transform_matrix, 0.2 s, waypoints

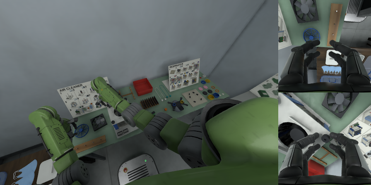R 593 66 185, 0 0 -100, 71 71 0, 26, tips 19 -21 147, 18 21 147, -18 21 146, -18 -21 147. L 443 326 212, 0 0 -100, -100 -5 0, 24, tips 19 20 147, 18 -20 146, -18 -20 146, -18 20 146. Base. Head -21 52. Camera 106 -23 888, 58 -22 -79, -35 -94 0
right matrix: -0.705 0.709 0.003 0.593 0.709 0.705 -0.003 0.066 -0.004 0.000 -1.000 0.185; gripper: 0.026; thumb: 0.019 -0.021 0.147; index: 0.018 0.021 0.147; middle: -0.018 0.021 0.146; ring: -0.018 -0.021 0.147
left matrix: 0.054 -0.999 -0.002 0.443 -0.999 -0.054 -0.001 0.326 0.000 0.002 -1.000 0.212; gripper: 0.024; thumb: 0.019 0.020 0.147; index: 0.018 -0.020 0.146; middle: -0.018 -0.020 0.146; ring: -0.018 0.020 0.146
base: 0.000 0.000 0.000
head: -0.360 0.901

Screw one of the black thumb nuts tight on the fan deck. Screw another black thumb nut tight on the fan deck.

right matrix: -0.942 0.337 0.003 0.594 0.337 0.942 -0.002 0.049 -0.003 -0.001 -1.000 0.194; middle: -0.018 0.020 0.146; ring: -0.018 -0.020 0.147
left matrix: 0.019 -1.000 -0.003 0.445 -1.000 -0.019 -0.001 0.299 0.001 0.003 -1.000 0.213; gripper: 0.025; thumb: 0.019 0.021 0.147; index: 0.018 -0.021 0.146; middle: -0.018 -0.021 0.146; ring: -0.018 0.021 0.146
